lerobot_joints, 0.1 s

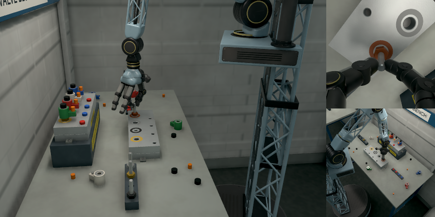R joints -18 49 -3 122 17 10 -61, 561 136 127, 0 0 -100, 51 86 0, 6, tips 0 -15 175, 30 103 173, 0 15 177, -30 101 174. Torso joints 767. Base. Camera 123 1445 684, 20 -90 -39, -97 -23 1
{"j1.pos": -17.9, "j2.pos": 49.1, "j3.pos": -3.2, "j4.pos": 122.0, "j5.pos": 16.9, "j6.pos": 9.5, "j7.pos": -60.6, "grip.pos": 4, "thumb_x.pos": 0.0, "thumb_y.pos": -14.8, "thumb_z.pos": 175.2, "index_x.pos": 30.3, "index_y.pos": 103.4, "index_z.pos": 173.2, "middle_x.pos": 0.0, "middle_y.pos": 14.6, "middle_z.pos": 177.4, "ring_x.pos": -30.3, "ring_y.pos": 101.0, "ring_z.pos": 173.8, "t1.pos": 767.1, "forward.pos": 0.0, "left.pos": 0.0, "turn_left.pos": 0.0}

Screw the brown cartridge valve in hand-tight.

{"j1.pos": -21.8, "j2.pos": 49.4, "j3.pos": -7.5, "j4.pos": 121.7, "j5.pos": 30.9, "j6.pos": 11.0, "j7.pos": -44.3, "grip.pos": 0, "thumb_x.pos": 0.0, "thumb_y.pos": 5.1, "thumb_z.pos": 165.5, "index_x.pos": 30.3, "index_y.pos": 107.9, "index_z.pos": 170.0, "middle_x.pos": 0.0, "middle_y.pos": -16.3, "middle_z.pos": 161.3, "ring_x.pos": -30.3, "ring_y.pos": 99.8, "ring_z.pos": 174.5, "t1.pos": 767.2, "forward.pos": 0.2, "left.pos": 0.0, "turn_left.pos": 0.0}
